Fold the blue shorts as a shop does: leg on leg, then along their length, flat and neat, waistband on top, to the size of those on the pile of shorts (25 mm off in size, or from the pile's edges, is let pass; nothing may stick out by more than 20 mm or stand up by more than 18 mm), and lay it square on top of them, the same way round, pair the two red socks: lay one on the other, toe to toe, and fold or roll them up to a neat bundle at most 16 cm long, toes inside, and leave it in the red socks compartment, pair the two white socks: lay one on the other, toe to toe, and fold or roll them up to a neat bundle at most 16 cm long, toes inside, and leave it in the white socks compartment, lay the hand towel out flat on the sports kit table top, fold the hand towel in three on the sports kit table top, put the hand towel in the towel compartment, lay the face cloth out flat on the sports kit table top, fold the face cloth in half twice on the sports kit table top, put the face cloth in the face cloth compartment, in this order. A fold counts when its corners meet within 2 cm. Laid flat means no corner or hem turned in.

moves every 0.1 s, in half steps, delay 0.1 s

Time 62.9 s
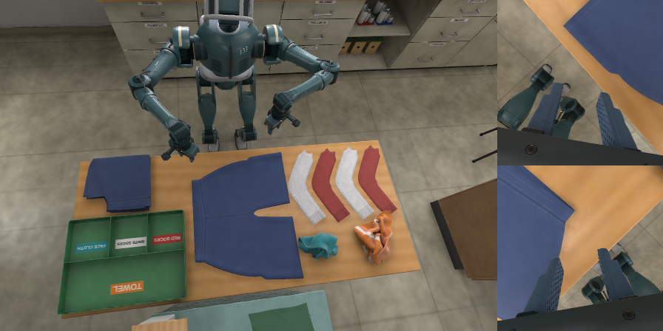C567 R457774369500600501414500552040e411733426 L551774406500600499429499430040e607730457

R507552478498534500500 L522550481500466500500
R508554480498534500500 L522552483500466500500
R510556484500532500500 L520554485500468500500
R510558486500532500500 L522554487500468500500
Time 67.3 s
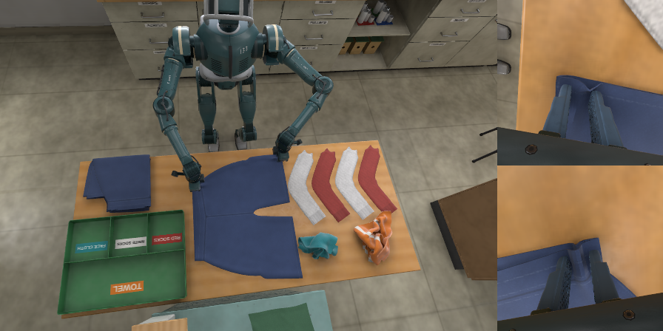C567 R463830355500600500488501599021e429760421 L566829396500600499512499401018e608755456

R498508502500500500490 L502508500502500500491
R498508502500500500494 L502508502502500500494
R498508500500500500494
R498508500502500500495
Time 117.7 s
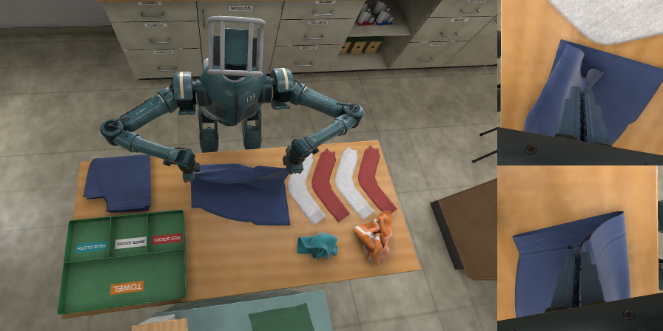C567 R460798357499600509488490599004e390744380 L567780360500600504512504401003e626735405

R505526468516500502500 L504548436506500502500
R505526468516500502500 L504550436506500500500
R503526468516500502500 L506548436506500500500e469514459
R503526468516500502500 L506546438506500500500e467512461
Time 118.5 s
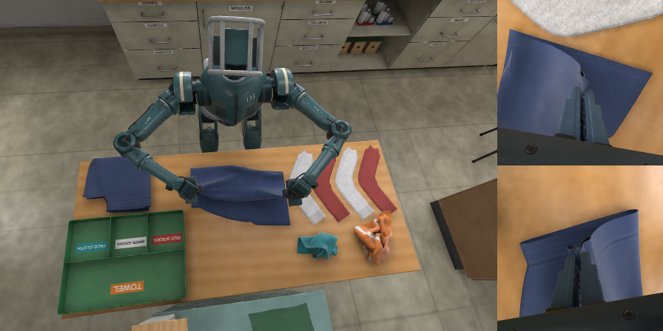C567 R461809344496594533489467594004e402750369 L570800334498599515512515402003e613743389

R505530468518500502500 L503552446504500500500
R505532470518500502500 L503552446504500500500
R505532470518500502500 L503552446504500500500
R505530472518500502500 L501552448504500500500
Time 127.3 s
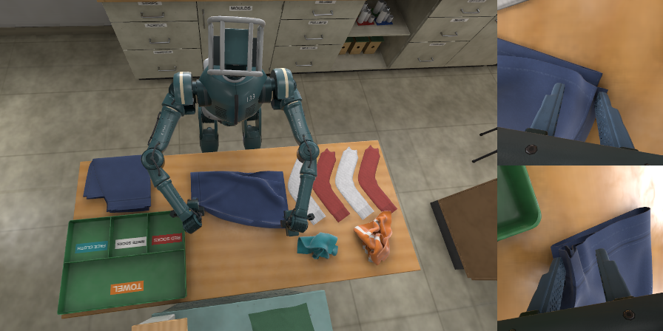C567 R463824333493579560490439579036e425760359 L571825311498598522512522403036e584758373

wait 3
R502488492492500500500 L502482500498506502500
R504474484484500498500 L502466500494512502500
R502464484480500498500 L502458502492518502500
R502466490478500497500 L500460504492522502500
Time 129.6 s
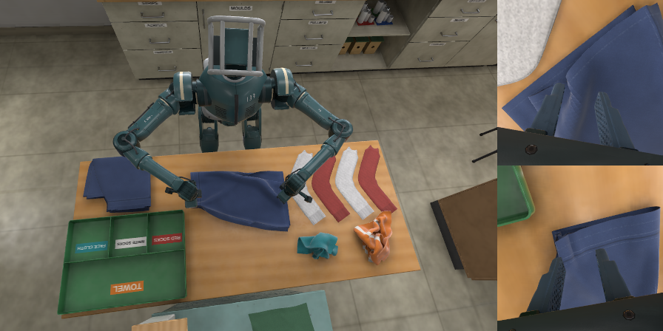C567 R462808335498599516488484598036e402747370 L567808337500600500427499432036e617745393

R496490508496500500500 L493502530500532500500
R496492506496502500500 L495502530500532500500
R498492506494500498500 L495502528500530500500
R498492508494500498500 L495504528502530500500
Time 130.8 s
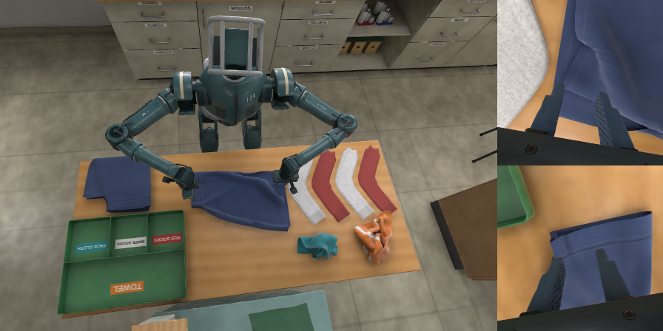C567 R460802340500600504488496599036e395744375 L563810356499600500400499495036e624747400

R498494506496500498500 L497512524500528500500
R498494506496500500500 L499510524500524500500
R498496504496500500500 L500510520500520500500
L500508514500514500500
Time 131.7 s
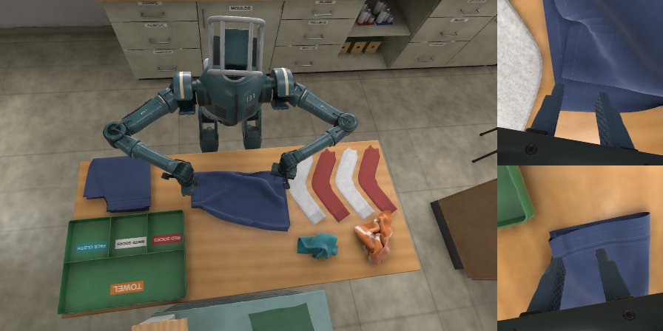C567 R460801342501600500488500599036e392744378 L563814363499600500402499520036e626748403

L498520498
L498532498
L498540496
L496544494
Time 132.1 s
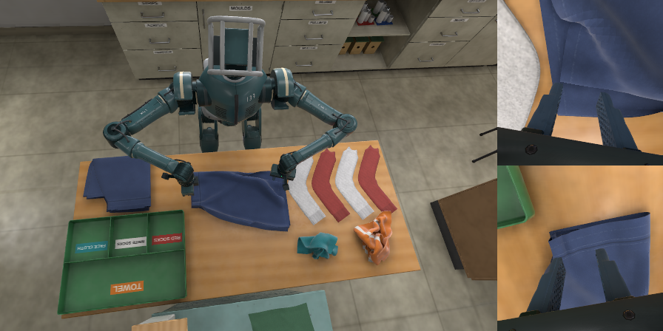C567 R460801342501600500488500599036e392744378 L563818363499600500402499520040e625750402

L494540494
L494530496
L496520498
L498510498
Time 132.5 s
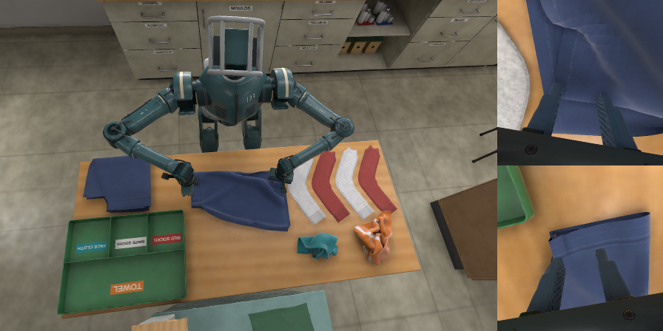C567 R460801342501600500488500599036e392744378 L562826361499600500402499520040e624754401

hold
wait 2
L500500500
L500504500
L500506500
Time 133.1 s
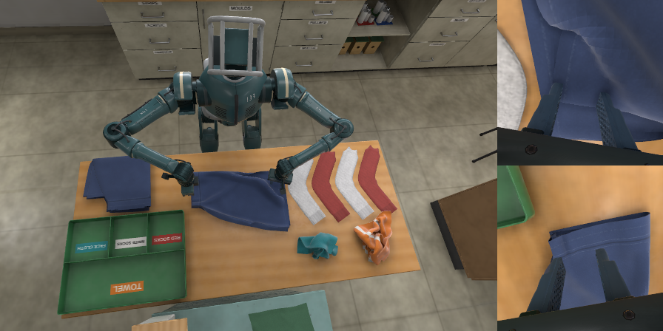C567 R460801342501600500488500599036e392744378 L561827361499600500402499520040e623754400

L500508500
L500508500
L500508500
L500508500
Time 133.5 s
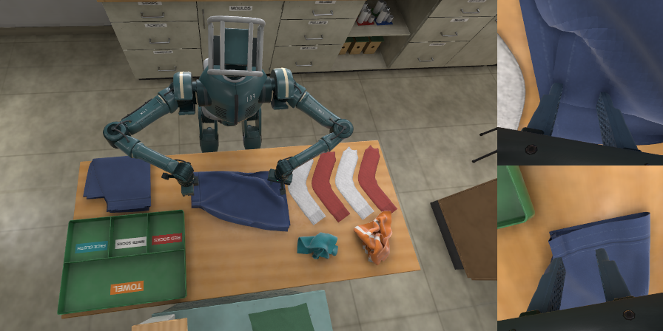C567 R460801342501600500488500599036e392744378 L561829361499600500402499520040e623755400

L500508502
hold
hold
L500508500502500500490
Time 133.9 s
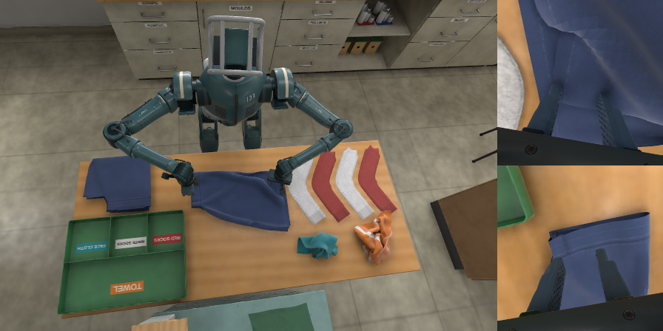C567 R460801342501600500488500599036e392744378 L561829361499600500402499520040e623755400

L500508500502500500490
L500506502502500500490
L502506502500500500490
L502506502500500500490
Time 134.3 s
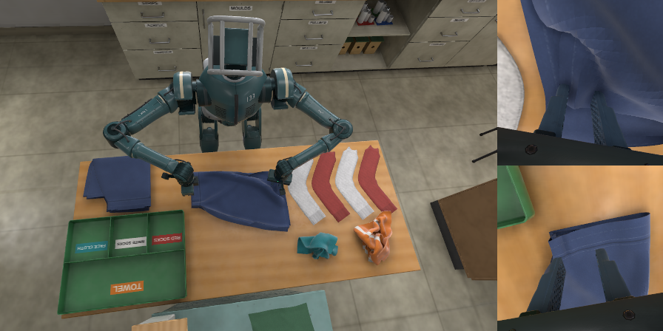C567 R459801342501600500488500599036e392744378 L561829361499600500402499520026e623755400

L502508502502500500490
L500508502502500500492
L500506502500500500494
L502508502500500500495
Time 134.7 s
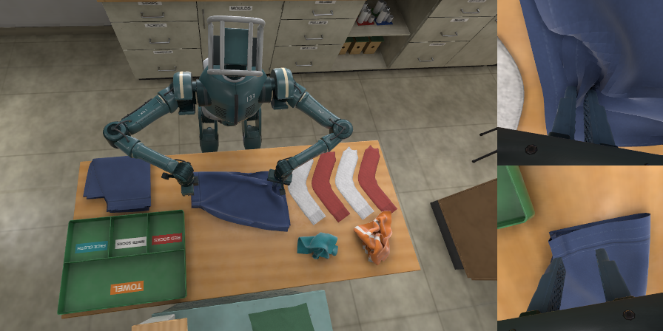C567 R459801342501600500488500599036e392744378 L561829361499600500402499520010e623755400

hold
L504508502
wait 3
L504506502
hold
hold
L502496506
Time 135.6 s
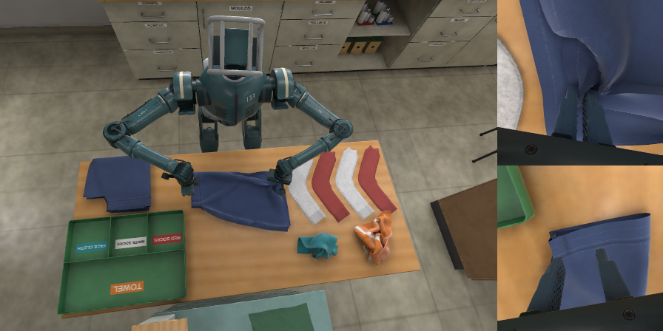C567 R459801342501600500488500599036e392744378 L561829361498600500402499520008e623755400

L502490512
L502488516502496500500
L499488522500494500500
L499490526500490498500
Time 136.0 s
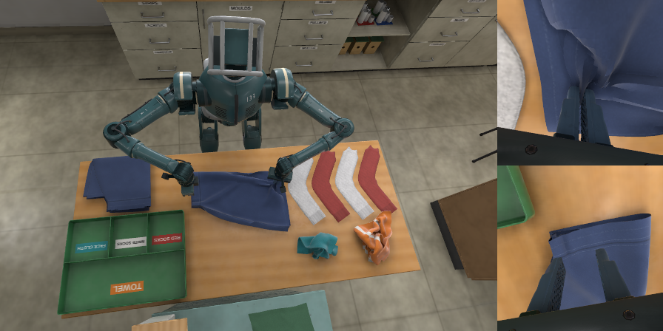C567 R460801342501600500488500599036e392744378 L561827364498600500402498518005e624755401

L499496530500484498500
L499500532500482500490
L497500536500482500500
L497502540502482500500
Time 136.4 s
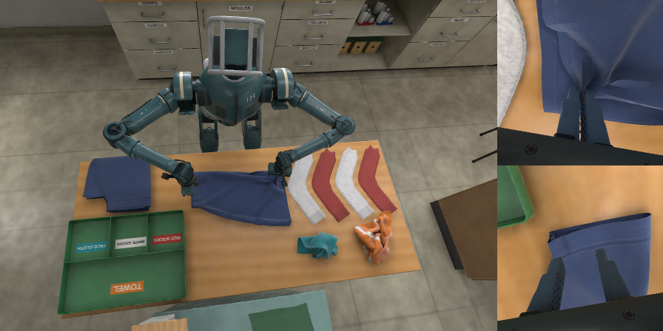C567 R460801342501600500488500599036e392744378 L561826369499600500400499509004e626754404

L497504540502484500500
L499504534500486500500
L499504524500490498500
L500502512
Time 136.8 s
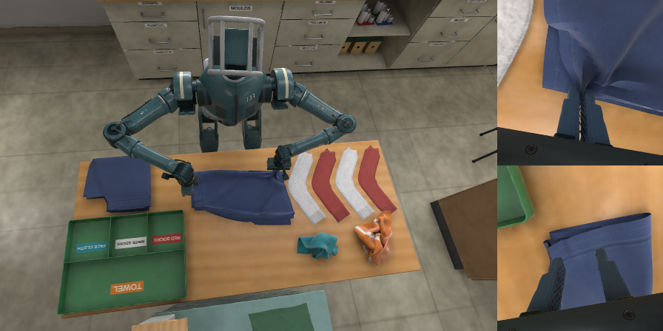C567 R460801342501600500488500599036e392744378 L560826378499600500400499496004e628755407

hold
hold
L500500500
L500500500500500500536
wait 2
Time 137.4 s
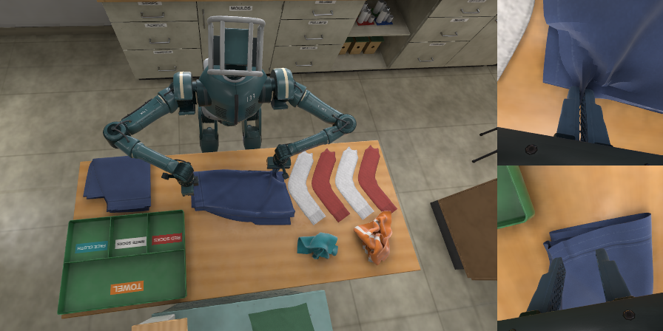C567 R460801342501600500488500599036e392744378 L560826378500600500400500495004e628756407

hold
hold
hold
hold
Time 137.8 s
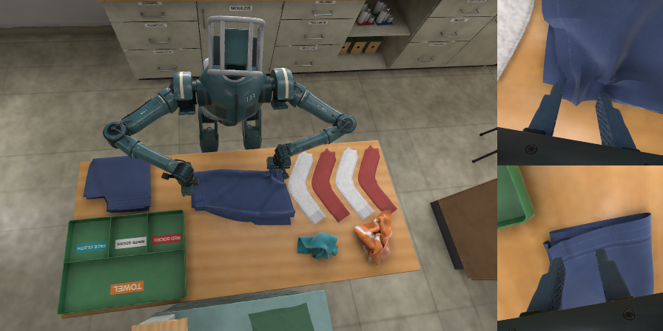C567 R460801342501600500488500599036e392744378 L560826378500600500400500495040e628756407

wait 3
L502478498
L504456494500498500500
L508440482500488500500
L513438472500476500500
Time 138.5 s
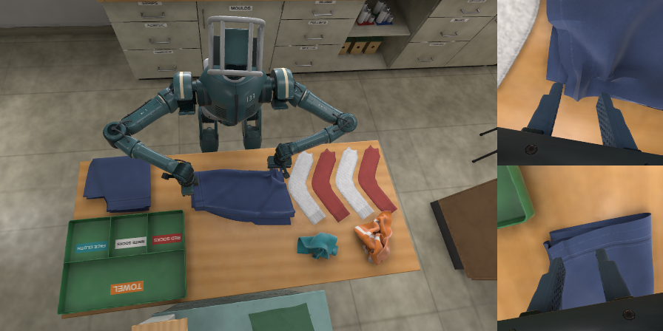C567 R460801342501600500488500599036e392744378 L561822378500600500400500495040e628754408

L517438456500470502500
L521442447500466502500e500472496
L528450437498464500500e496474494
L532462433498466500500e494484490
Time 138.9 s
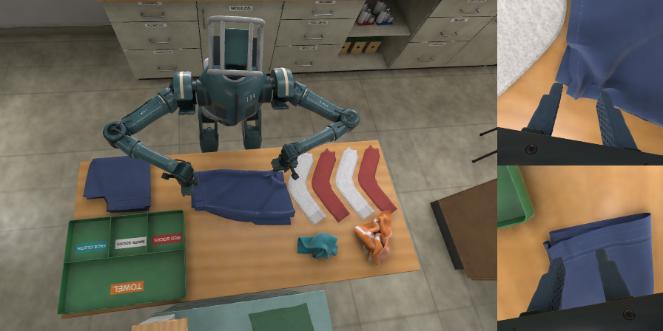C567 R460801342501600500488500599036e392744378 L564809369499600500403499474040e629748408

L527476441500474500500e494492490
L521490457500482500500e492496488
L511498476e496500494
Le498496498
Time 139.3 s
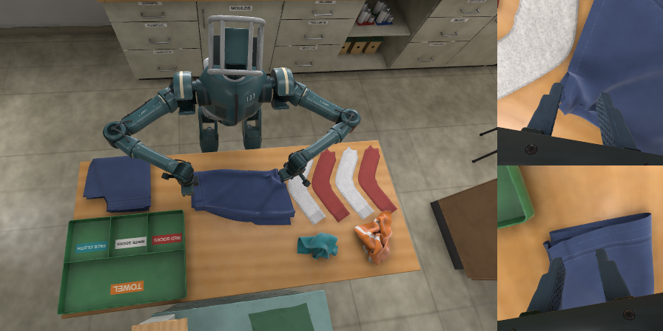C567 R460801342501600500488500599036e392744378 L570803357499600500410499456040e628746406

hold
hold
L502500492500490500492
L504500484500482500500
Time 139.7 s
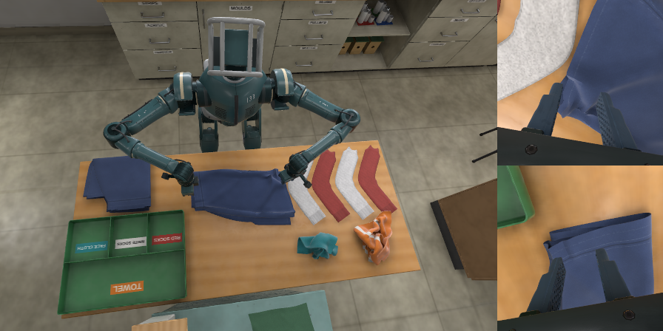C567 R460801342501600500488500599036e392745378 L570803356499600499411499455040e627745406

L506502480500474500500
L507504478500468500500
R500500500 L507506474500466500500
L507508474500468500500
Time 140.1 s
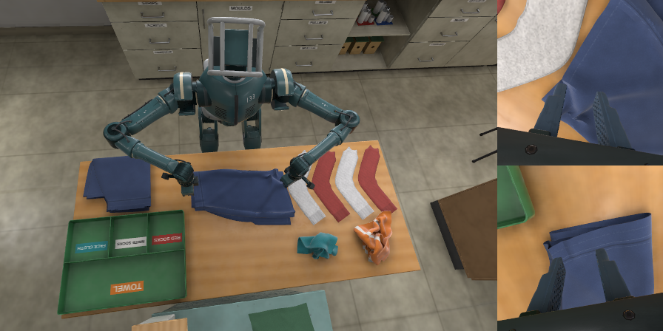C567 R460801342501600500488500599036e392745378 L571803352499600499420499440032e626746404

L507510472500468500500
L509512472500466500500
L509512470498466500500
L509514468498466498500
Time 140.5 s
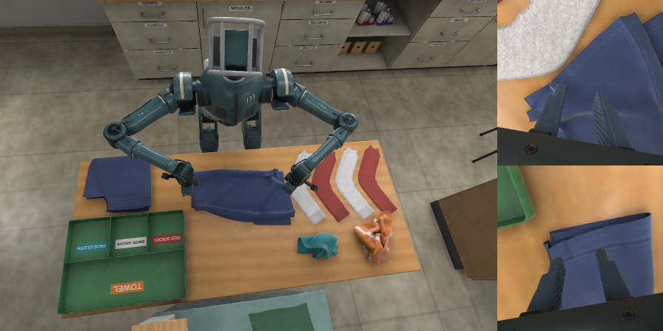C567 R460801342501600500488500599036e392745378 L573806346499600499437499422032e625747401

L509516470500466498500
L507518470500466500500
L509520468500466500500
L507522468500468500500
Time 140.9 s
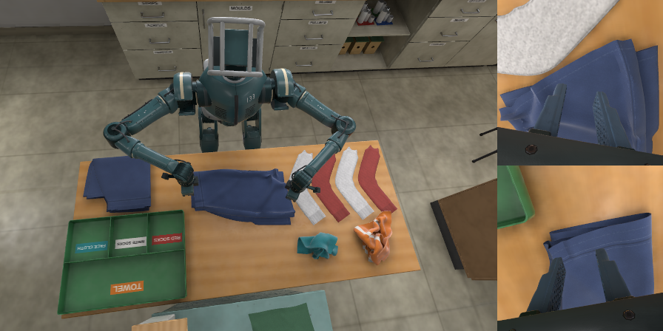C567 R460801342501600500488500599036e392745378 L575809339500600499459499409032e622748398

L507526468500468500500
L507528466498466500500
L507532466498466500500
L507538466500468500500
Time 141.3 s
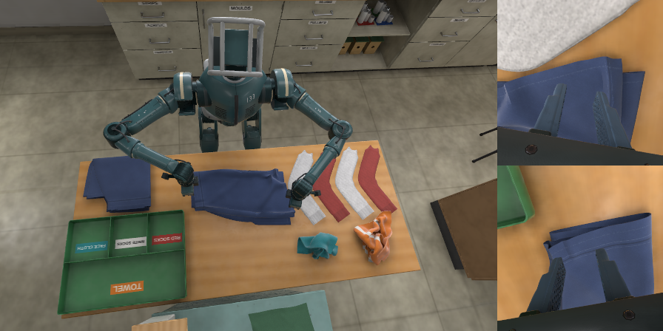C567 R460801342501600500488500599036e392745378 L576814332500600499483499402032e619751394

L507542468500470500500
L505542472498474500500
L503538478498478500500
L502530482500484500500
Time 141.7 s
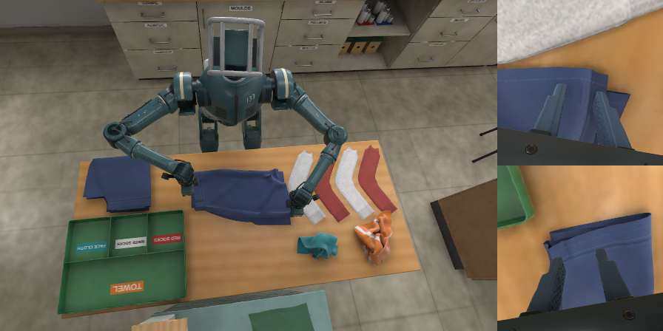C567 R460801342501600500488500599036e392745378 L578823326501600499505499400032e615755390

L502516490500492500500
hold
L502500500
hold
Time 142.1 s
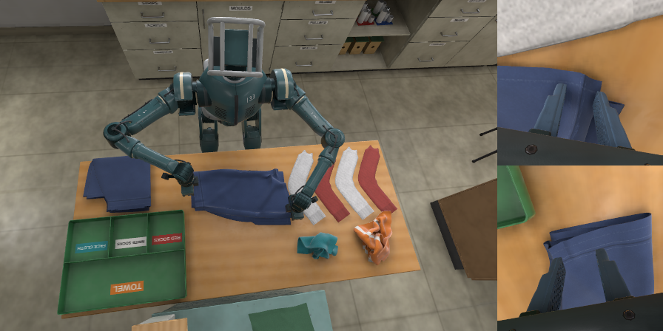C567 R460801342501600500488500599036e392745378 L578827323501600499512499401032e613757389

hold
L500504500
L500506500
L500508500
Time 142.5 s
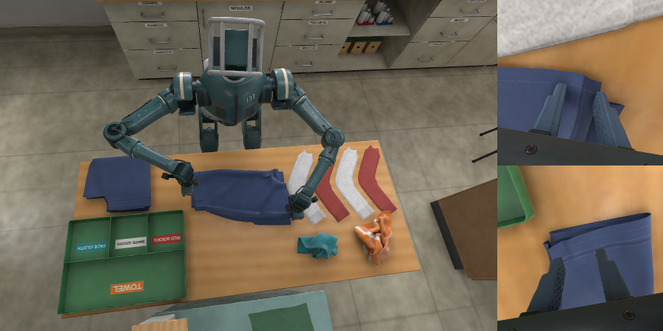C567 R460801342501600500488500599036e392745378 L578827323501600499512499401032e613757389

L500510500
L500510500
L500508500
L500510500
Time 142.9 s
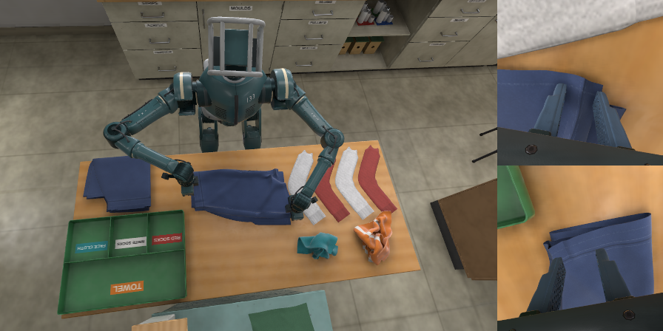C567 R460801342501600500488500599036e392745378 L578829323500600499512499401032e613758389

hold
hold
L500510500500500500490
L500508500500500500490
L500508500500500500490
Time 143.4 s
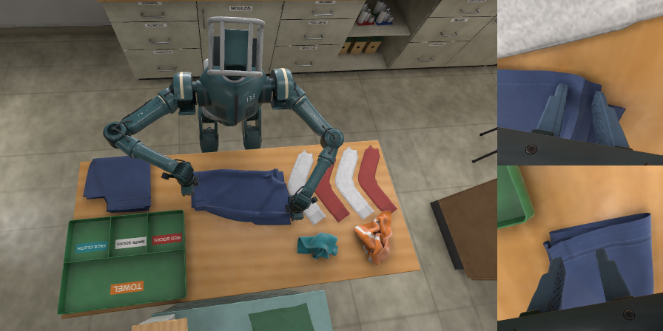C567 R459801342501600500488500599036e392745378 L578829323500600499512499401025e613758389

L500510500500500498490
L500510500500500498490
L500508502500500500493
L500510502500500500495
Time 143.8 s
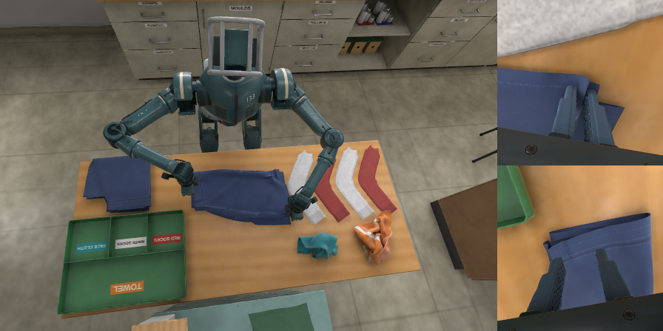C567 R459801342501600500488500599036e392745378 L578829323501600499512499401010e612758389

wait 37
L500512504
hold
L500510504
hold
hold
hold
hold
hold
hold
hold
hold
hold
L498498500
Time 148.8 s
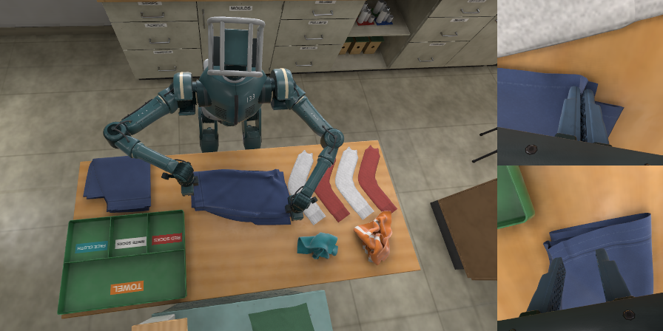C567 R459801342501600500488500599036e392745378 L578829323501600498512498401003e613758389

L496492498
L494486494
L492482490502500500500
L490486486508500500500
